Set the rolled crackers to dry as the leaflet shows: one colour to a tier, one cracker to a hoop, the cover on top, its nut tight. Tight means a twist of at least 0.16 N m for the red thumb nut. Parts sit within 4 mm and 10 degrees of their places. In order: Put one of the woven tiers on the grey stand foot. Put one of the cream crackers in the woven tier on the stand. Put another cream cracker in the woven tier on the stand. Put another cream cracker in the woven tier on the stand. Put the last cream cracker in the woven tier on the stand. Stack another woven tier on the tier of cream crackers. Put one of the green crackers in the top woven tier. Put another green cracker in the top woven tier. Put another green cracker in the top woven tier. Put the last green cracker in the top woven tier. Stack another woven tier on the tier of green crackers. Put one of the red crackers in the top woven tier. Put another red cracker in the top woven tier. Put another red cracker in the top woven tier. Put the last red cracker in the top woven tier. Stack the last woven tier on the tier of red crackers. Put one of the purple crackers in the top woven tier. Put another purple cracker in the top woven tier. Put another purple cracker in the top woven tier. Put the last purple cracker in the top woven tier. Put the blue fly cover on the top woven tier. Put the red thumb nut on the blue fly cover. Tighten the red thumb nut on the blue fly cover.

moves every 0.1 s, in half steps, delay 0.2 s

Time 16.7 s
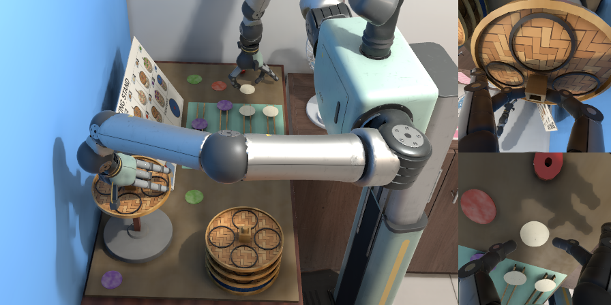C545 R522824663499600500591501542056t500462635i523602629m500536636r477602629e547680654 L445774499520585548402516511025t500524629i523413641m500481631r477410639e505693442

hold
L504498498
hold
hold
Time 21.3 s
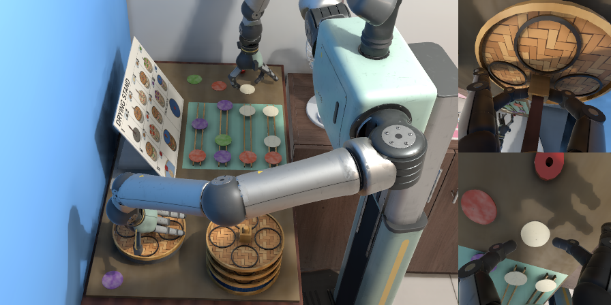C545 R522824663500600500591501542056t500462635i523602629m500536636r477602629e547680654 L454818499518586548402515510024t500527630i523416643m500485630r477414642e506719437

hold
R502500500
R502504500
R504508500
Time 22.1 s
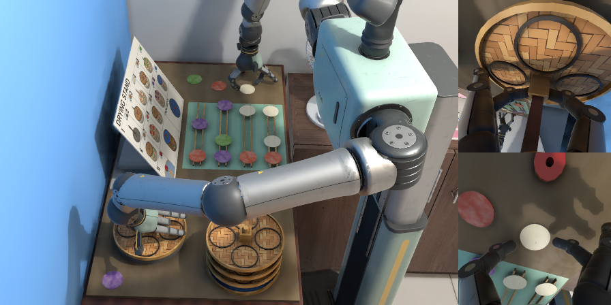C545 R522827664499600500591501542056t500462635i523602629m500536636r477602629e547682655 L454818499518586548402515510024t500527630i523416643m500485630r477414642e506719437

R504504500
R504502500
R502502498
R504496498 L504496498500500500500
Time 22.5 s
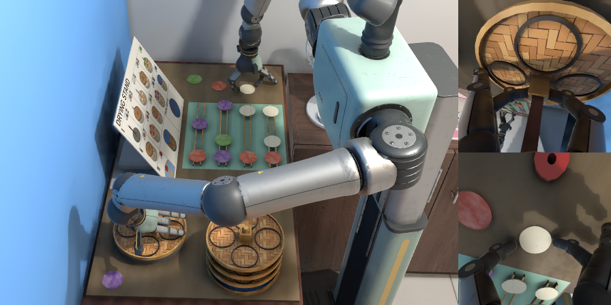C545 R521829664499600500591501543056t500462635i523602629m500536636r477602629e547684656 L454818499518586548402515510024t500527630i523416643m500485630r477414642e506719437

hold
hold
hold
hold
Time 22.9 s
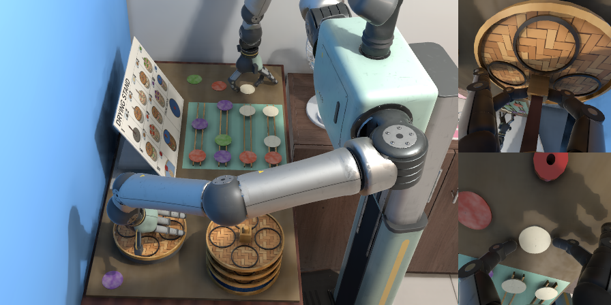C545 R522829664499600500591501542056t500462635i523602629m500536636r477602629e547684656 L454818499518586548402515510024t500526630i523416643m500484630r477414642e506719437

hold
R504506498t500502498m500499498 L498496496500502500500
R504512498t500502500m500498500 L490496494500504500500t500492496i500496498m500506497r500498499
R504512498t500504500i500497503m500494499r500497503 L488494494t500498499i500499499m500503499r500499500
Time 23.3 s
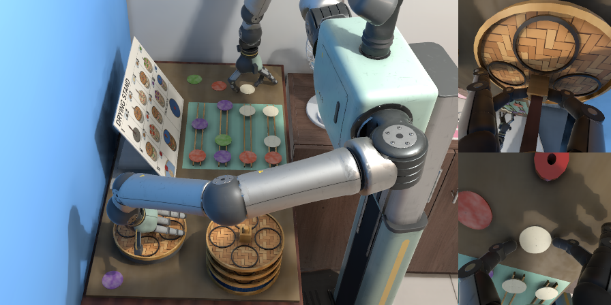C545 R522829664499600500591501542056t500462635i523602629m500536636r477602629e547684656 L454818499518586548402515510024t500526630i523416643m500484630r477414642e506719437

Rt500504500i500494505m500493499r500494505 Lt500502500i500501500m500502499
Ri500494505r500494505 Lt500503501i500501501m500502499r500501500
Rt500504500i500494505m500496499r500494505 Lt500504501
Rt500503500i500494505m500498499r500494505 Lm500502498
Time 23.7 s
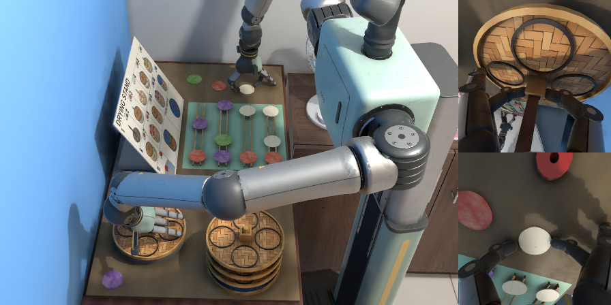C545 R521829664498600500590502543049t500464633i523599632m500531634r477599632e547685656 L453817498519586548402515512027t500525629i523416643m500480632r477414642e505719441

Rt500503500i500493505m500498499r500493505 Lt500504500i500498499m500500498r500494496
Rt500503500m500498499 Lt500505500i500492495m500495498r500494496
Rt500503499i500494504m500498498r500493505 Lt500503500i500488491m500495498r500489493
Ri500493504r500493504 Lt500500499i500492494m500496498r500484488
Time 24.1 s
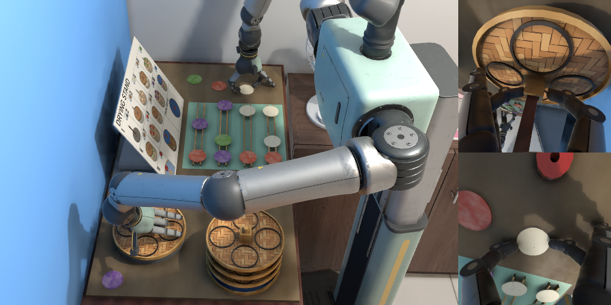C545 R521830664500600500590500543046t500465632i523595636m500529633r477595636e547686656 L452817498519586548402515511033t500528630i523414642m500477632r477417644e505719441

Lt500498499i500489491m500498499r500487490
Rt500503499i500493504m500497498r500493504 L504496500t500501499i500489491m500496500r500492494
R502506496 L504494498t500501500i500491492m500498501r500494496
Ri500493504r500493504 L502492494t500504501i500493494m500496501
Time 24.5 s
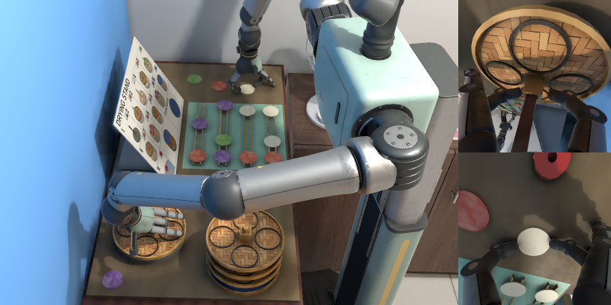C545 R522830664501600501590499543046t500466631i523593637m500530632r477593637e547686656 L452817498519586548402515512039t500529629i523406636m500473630r477407637e505719441

L500492492t500505502i500496496m500496502r500495496
Re512512506 L500494494r500494495
Re524514509 Li500498498
Re528518511
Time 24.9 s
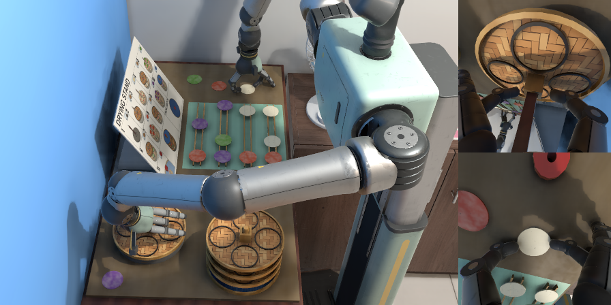C545 R522830664501600501590499543047t500466631i523592637m500530632r477592637e547686656 L452816497519586548402515512047t500533630i523399631m500469631r477401632e505718440

Rt500503499i500495503m500494498r500495504e524518509
Rt500504497e526518509
hold
Rr500493504e522518507
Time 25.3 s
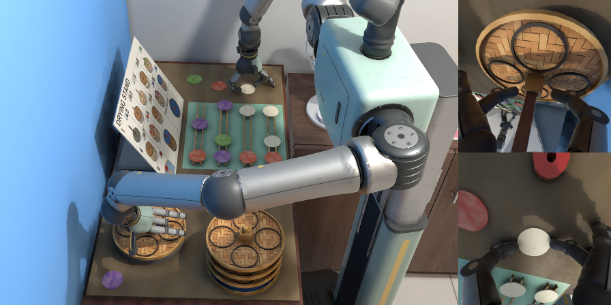C545 R522830664501600501590499543047t500466630i523592637m500530631r477592637e552688658 L452816497519586548402515512049t500535630i523397629m500468632r477398629e505718440

Re526518507
hold
Re520516505
hold
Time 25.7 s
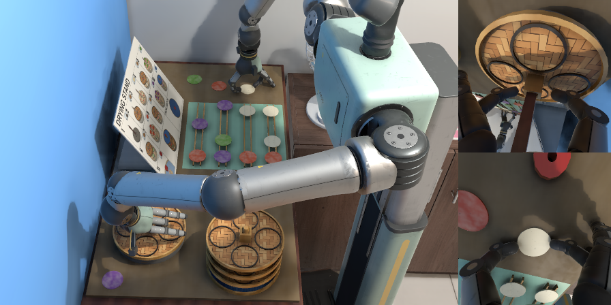C545 R522830664501600501590498543047t500466629i523592637m500531632r477592637e557691659 L452816497519586548402515512049t500535630i523397629m500468632r477398629e505718441

Re516514504
Re518516504
Re518516504
Re518516504
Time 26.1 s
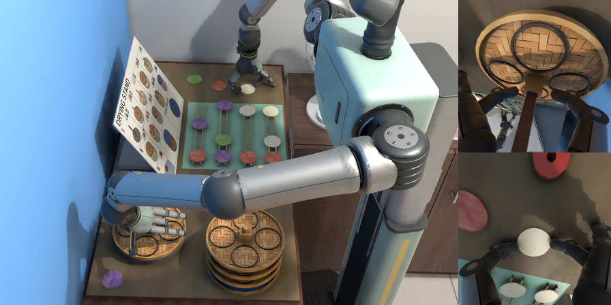C545 R522830664502600501590498543047t500466629i523592637m500531632r477592637e560693660 L452816497519586548402515512049t500535630i523397629m500468632r477398629e505718441

Re520518503
Re520520503
hold
Re514516502
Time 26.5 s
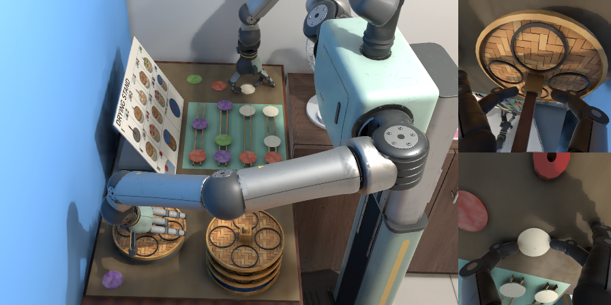C545 R522830664502600501590498543047t500466629i523592637m500531632r477592637e564696661 L452816497519586548402515512049t500535630i523397629m500468632r477398629e505718440

Re520520501
R500504498e520520501
Re520518501
Re522520501
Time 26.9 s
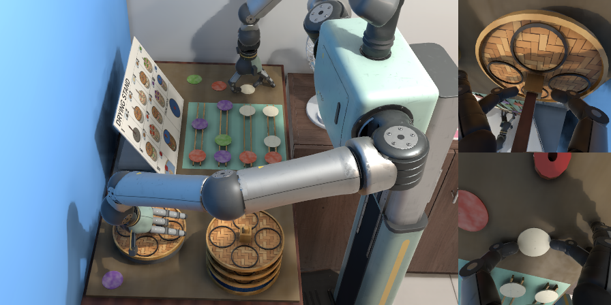C545 R522830664502600501590498543047t500466629i523592637m500531632r477592637e568699661 L452816497519586548402515512049t500535630i523397629m500468632r477398629e505718440

Re524522501
Re524522501
R500494496 L504486490
R498478492e522504497 L503468476
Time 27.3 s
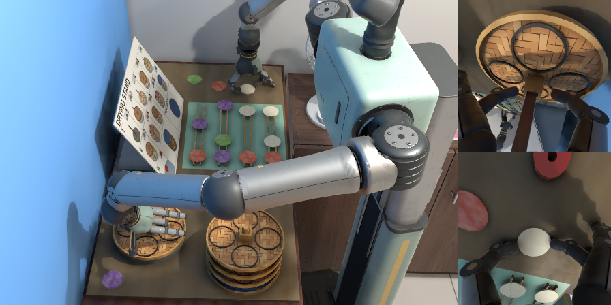C545 R522830664502600501590498543047t500466629i523592637m500531632r477592637e572703661 L452816497519586548402515512049t500535630i523397629m500468632r477398629e505718440

R491460476e526500495 L511446464
R481446456t500504499i500496502m500494497r500495503 L529428457
R476442433 L551418453
R472446411 L569414452
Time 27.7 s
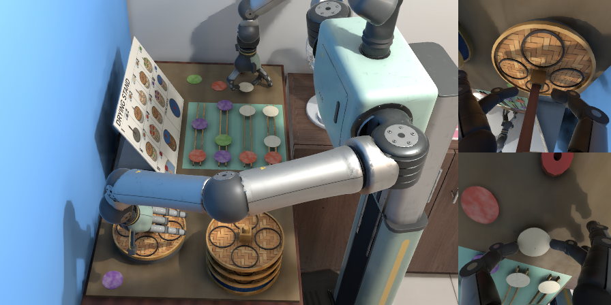C545 R520824661500600500591500543047t500466629i523587640m500531631r477586641e577705661 L453808492518586548402515511049t500535630i523397629m500468632r477398629e506713434

R467452399i500498502r500498501 L587420460
R469460395e456512503 L601436471502498498500
R473464391e444516503 L614454481
R477466387i500498501e430512500 L620472485
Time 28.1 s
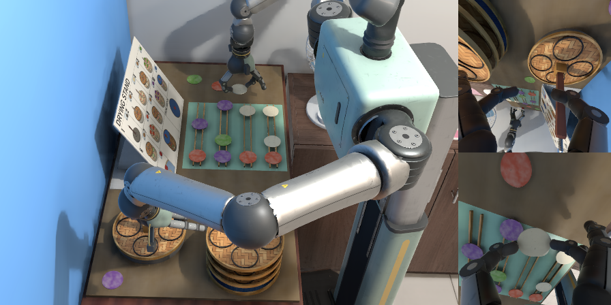C545 R513813641499600500591501542047t500466629i523585641m500531631r477583643e575704661 L469790482518586548402514511049t500535630i523397629m500468632r477397629e515702412

R479466381e416512496 L626484489500500498500
R479466381 L626492491
R483470382498500498500 L616496491
R487472382 L604500491e553502461
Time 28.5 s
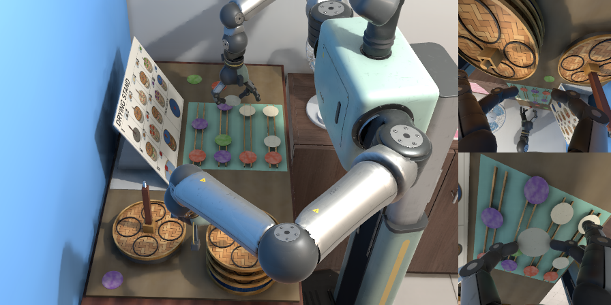C545 R507806617499600500591501542047t500466629i523583643m500531631r477583643e562707661 L494785480517586548401514510049t500535630i523397629m500468632r477397629e530701394

R489470382498500498500 L580508494
R485470380 L556516498
R487474380496500498500e372492435 L530514499
R489476380e374466421 L512506500e502504500
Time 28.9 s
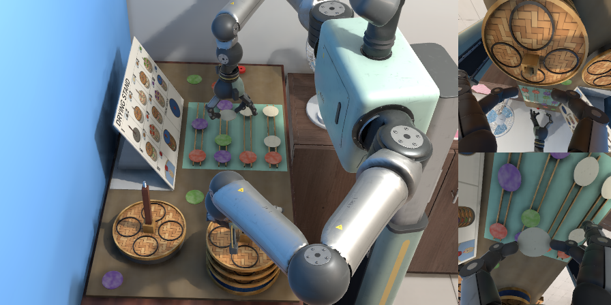C545 R504800591500600499590500543047t500466629i523582643m500531631r477583643e538709656 L514786478517586548402514510049t500535630i523397629m500468632r477397629e542702385

R487478382e377446407
R487482382e385440393
R483484384e403460391
R475488383498500500500e417478386
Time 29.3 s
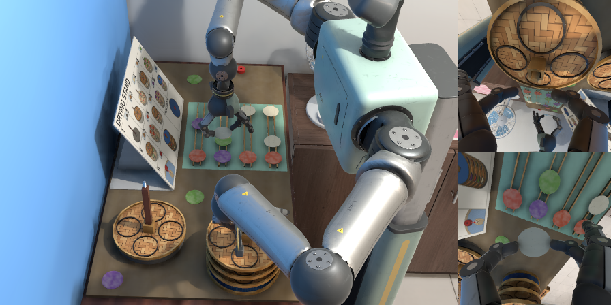C545 R500795566501600498590500543047t500466629i523582643m500531631r477583643e511703639 L516787478518586548402515510049t500535630i523397629m500468632r477397629e544703384

R467498385496500498500e433492392 L502500500500498500500
R459504389
R449512395
R437520404
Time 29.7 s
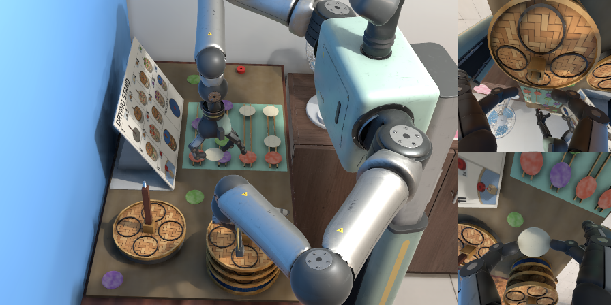C545 R494794541502600497591500542047t500466629i523582643m500531631r477583643e492696614 L516787478518586549402515509049t500535630i523397629m500468632r477397629e544702384

R426530416496500500500
R416542432
R411552450
R405560461e488532432
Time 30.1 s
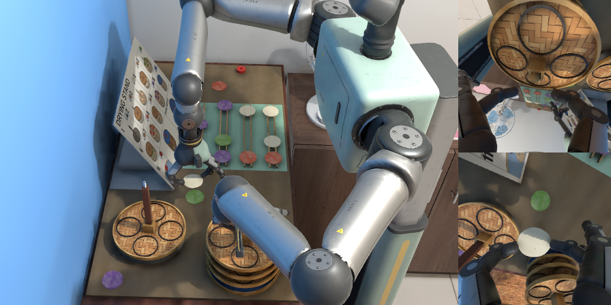C545 R479799521503600496591499542047t500466629i523582643m500531631r477583643e484700593 L516787478518586549402515509049t500535630i523397629m500468632r477397629e544703384

R415560474496500502500e495530446
R426556486e497532454
R446546495e499530464
R468534503e499526476
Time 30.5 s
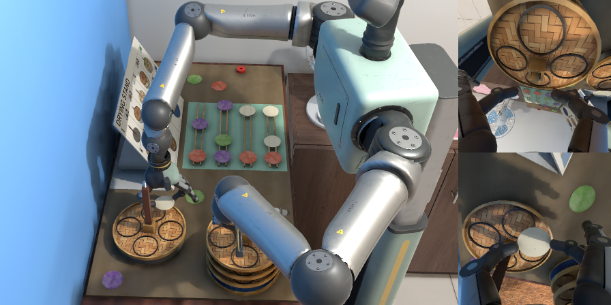C545 R460812512503600495591500542047t500466629i523582643m500531631r477582643e482706579 L516787478518586549402515509049t500535630i523397629m500468632r477397629e544703384

R484522504
hold
hold
hold
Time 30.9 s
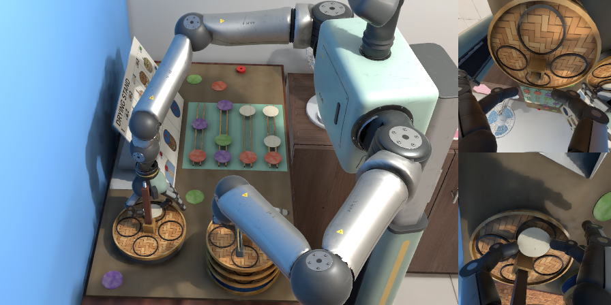C545 R453819512502600494591501542047t500466629i523582643m500531631r477582643e482711574 L516787478518586549402515509049t500535630i523397629m500468632r477397629e544703384

hold
hold
L502500504
R502500506 L500500506
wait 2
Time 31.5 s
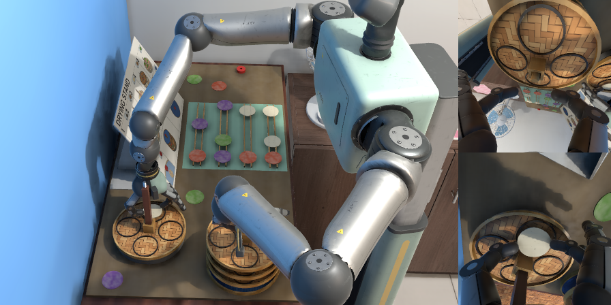C545 R453819512502600494591501542047t500466629i523582643m500531631r477582643e482712574 L516787478518586549402515509049t500535630i523397629m500468632r477397629e544703384

hold
R502502506500500498500
R504504508
R504504506
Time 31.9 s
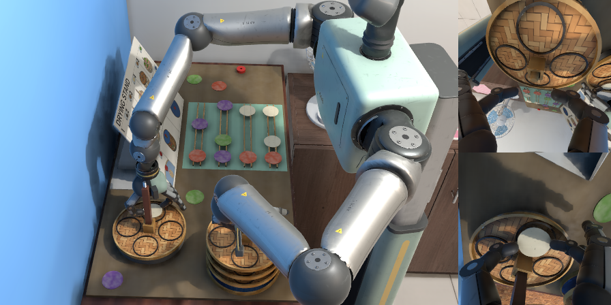C545 R453819512502600494591501542047t500466629i523582643m500531631r477582643e482712575 L516788478518586549402515509049t500535630i523397629m500468632r477397629e543703384

R502502504t500503499m500495498
Rt500501500m500498500
Rt500500501m500501500
R502498500t500499501
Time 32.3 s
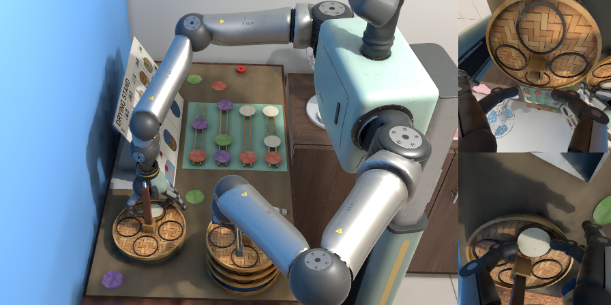C545 R453820513503600494591500542047t500466629i523582643m500531631r477582643e482712575 L516788478518586549402515509049t500535630i523397629m500468632r477397629e543703384

R502496500t500500501
R502494500t500497503i500507496m500503503r500507496
R504490502t500497505i500514492m500505506r500512493
R518480506500500498500t500497504i500515490r500513492
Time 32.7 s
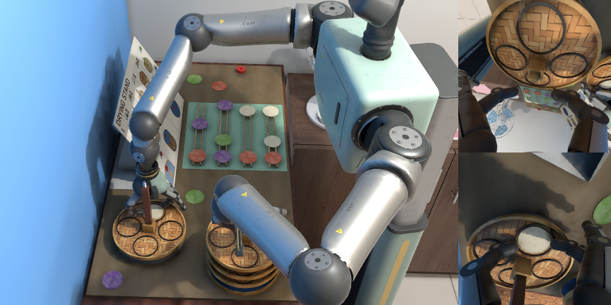C545 R453820513503600494591500542048t500465630i523583643m500531631r477583643e482712575 L516788478518586549402515509049t500535630i523397629m500468632r477397629e543703384

R534468509502500498500i500512491r500512492
R558458510502500496500i500505496r500509493
R576454512502500496500i500502498r500506495
R595448517502500496500i500504497
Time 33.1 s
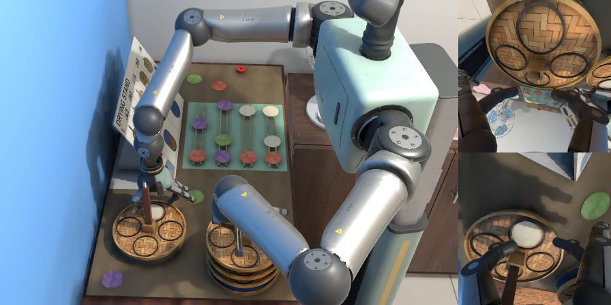C545 R458815514504600495591499542057t500462635i523597634m500536637r477598633e482710577 L516788478518586549402515509049t500535630i523397629m500468632r477397629e543703384

R603448523500500494500i500504496r500503497
R603452529498500494500
R603456535498500494500e511480548
R595464549498500494500r500503497e514480558
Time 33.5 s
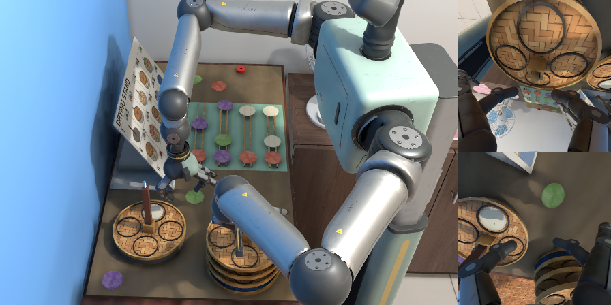C545 R478805518507600495591496542057t500462635i523601631m500536637r477601631e483705587 L516787478518585549402515509049t500535630i523397629m500468632r477397629e543703384

R586472568498502494500 L502498502
R566486588498502494500
R547500605496500494500
R529512611496500494500
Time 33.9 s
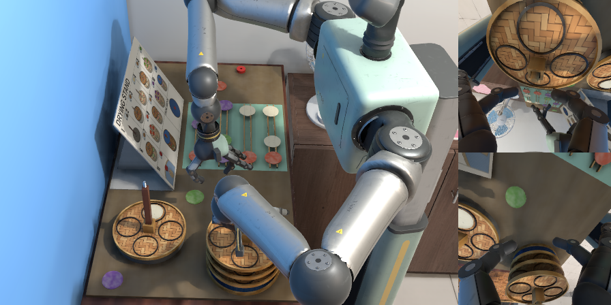C545 R498798529509599493591494542056t500462635i523602629m500536637r477600631e486701600 L516787478518585549402515509049t500535630i523397629m500468632r477397629e543703384

R519522616496502494500
R519532614494502496500
R527540611494500498500e595520605
R541542607494500498500e605520595
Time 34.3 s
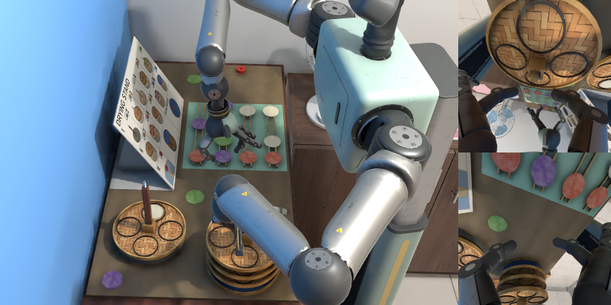C545 R503801553513599489591493541056t500462635i523602629m500536637r477600631e499704626 L516787479518586549402515509049t500535630i523397629m500468632r477397629e543703384

R555536599494502498500e608518581
R568534590496502498500
R578534580496502498500
R586534568494500500500
